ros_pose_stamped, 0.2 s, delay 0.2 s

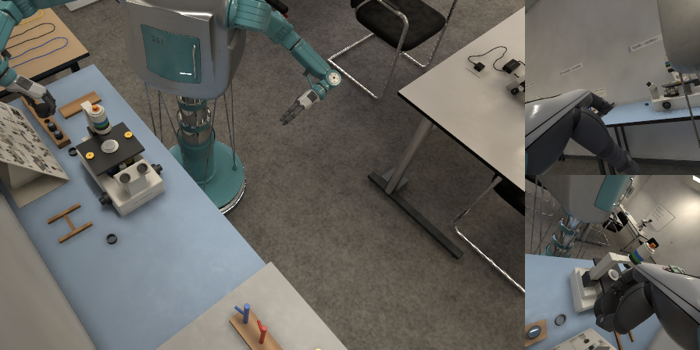R 388 -356 283, 0 0 -100, -8 100 0, 38, tips 16 19 124, 21 72 125, 3 73 125. L 45 399 150, 46 -58 -67, -83 -1 -55, 96, tips 15 12 123, 21 -106 124, 4 -106 125. Base. Camera 1173 556 1471, -54 -11 -84, -28 96 6
right_pose: {position: {x: 0.3881, y: -0.3562, z: 0.2829}, orientation: {x: -0.038, y: 0.999, z: -0.001, w: 0.002}}
right_gripper: {position: 0.0383}
right_thumb: {thumb_x: 0.0157, thumb_y: 0.0193, thumb_z: 0.1243}
right_index: {index_x: 0.0212, index_y: 0.0718, index_z: 0.1251}
right_middle: {middle_x: 0.0034, middle_y: 0.0733, middle_z: 0.1251}
left_pose: {position: {x: 0.0451, y: 0.3993, z: 0.1502}, orientation: {x: 0.586, y: -0.703, z: 0.403, w: 0.011}}
left_gripper: {position: 0.0960}
left_thumb: {thumb_x: 0.0152, thumb_y: 0.0120, thumb_z: 0.1231}
left_index: {index_x: 0.0212, index_y: -0.1057, index_z: 0.1242}
left_middle: {middle_x: 0.0041, middle_y: -0.1062, middle_z: 0.1253}
base: {forward: 0.0000, left: 0.0000, turn_left: 0.000}

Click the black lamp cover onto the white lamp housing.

right_pose: {position: {x: 0.4038, y: -0.3018, z: 0.3668}, orientation: {x: -0.010, y: 1.000, z: 0.001, w: 0.001}}
right_gripper: {position: 0.0235}
right_thumb: {thumb_x: 0.0183, thumb_y: 0.0513, thumb_z: 0.1142}
right_index: {index_x: 0.0203, index_y: 0.0505, index_z: 0.1185}
right_middle: {middle_x: 0.0041, middle_y: 0.0602, middle_z: 0.1212}
left_pose: {position: {x: 0.0452, y: 0.3994, z: 0.1501}, orientation: {x: 0.586, y: -0.703, z: 0.403, w: 0.011}}
base: {forward: 0.0001, left: 0.0001, turn_left: 0.000}
